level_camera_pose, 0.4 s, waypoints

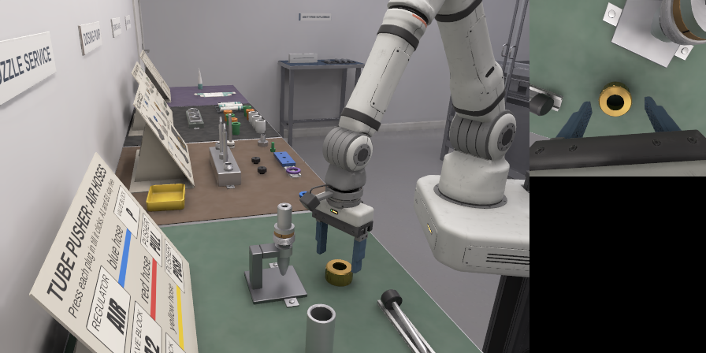R 148 456 716, 0 100 0, -66 0 75, 78. Base. Camera 508, 0 37 93, 100 0 0
R537614429500600500434500575078 B500500500

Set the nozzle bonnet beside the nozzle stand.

R516579432500600500408500540078
